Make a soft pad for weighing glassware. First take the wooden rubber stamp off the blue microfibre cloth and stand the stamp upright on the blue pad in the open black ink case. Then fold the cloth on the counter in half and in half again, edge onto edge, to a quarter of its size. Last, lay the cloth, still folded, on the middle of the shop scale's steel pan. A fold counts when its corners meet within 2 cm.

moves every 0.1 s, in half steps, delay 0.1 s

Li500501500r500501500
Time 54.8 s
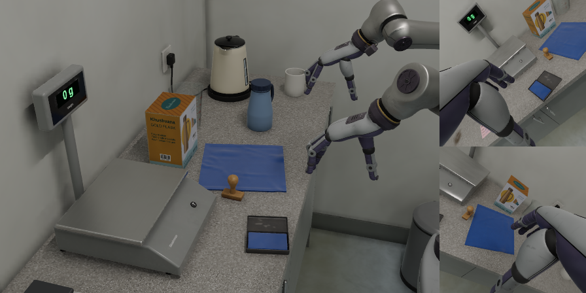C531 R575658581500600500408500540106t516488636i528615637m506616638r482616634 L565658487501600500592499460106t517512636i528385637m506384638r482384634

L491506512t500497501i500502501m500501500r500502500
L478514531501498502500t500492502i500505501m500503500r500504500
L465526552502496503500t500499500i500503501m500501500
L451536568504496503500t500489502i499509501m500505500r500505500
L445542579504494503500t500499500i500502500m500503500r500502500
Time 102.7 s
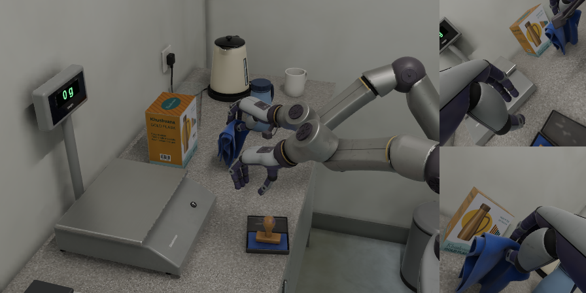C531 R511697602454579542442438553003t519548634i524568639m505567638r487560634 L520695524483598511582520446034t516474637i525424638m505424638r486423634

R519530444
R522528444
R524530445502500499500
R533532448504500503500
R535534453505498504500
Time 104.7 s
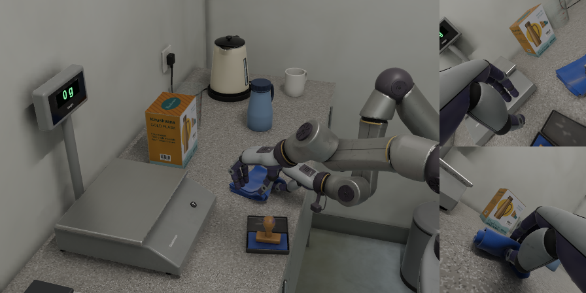C531 R537726568446572544444430545003t519548633i524568639m506567638r487560634 L520695524483598511581520446034t516474637i525424638m505424638r486423634

R514496501479482470500
R518496504476476465500
R521496504478472464500
R521496504480470463500
R523498503483466466500i498477491
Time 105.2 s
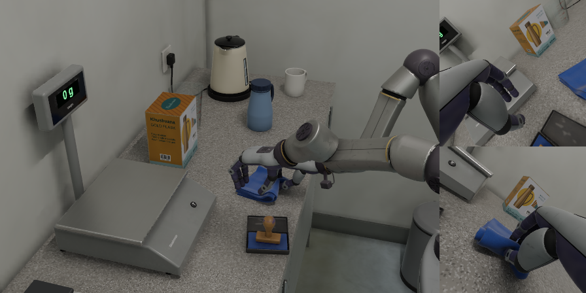C531 R542726568464591520419459541003t520547634i524568639m505565638r487560634 L520695524483598511581520446034t516474637i525424638m505424638r486423634

R522496506487464468500
R519498505490468474500t501525488r500499500
R514500504492476482500
R506500503495488491500m500490496
hold
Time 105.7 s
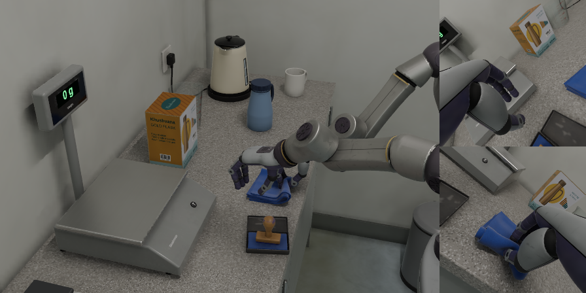C531 R548726568483599504404483520003t521546634i524567639m506564637r488559634 L520695524483598511581520446034t516474637i525424638m505424638r486423634

hold
hold
R500498500t500523490i498479492m500492496r500501500
R500496500t498511496i499487496m500496498r500504500
R500492500t496491501i500501499m500506500r499508499
R500486500500502500500t496491502i500499499m500502500r499507500
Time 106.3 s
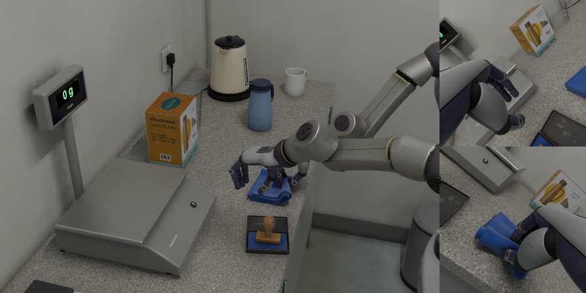C531 R548725568484599503403483520004t520545635i524567639m506565638r487561634 L520695524483598511581520446034t516474637i525424638m505424638r486423634

R500468504500508500500t496485502i500504499m500507500r499509500
R504452511499512498500t497491501i500502499m500503500r500504500
R513446520499516498500t498488500i501508499m500507500r499508500
R522450531502518499500t500489500i501510500m500510500r499511500
R534454549503522501500i501511501m500511500r499511500
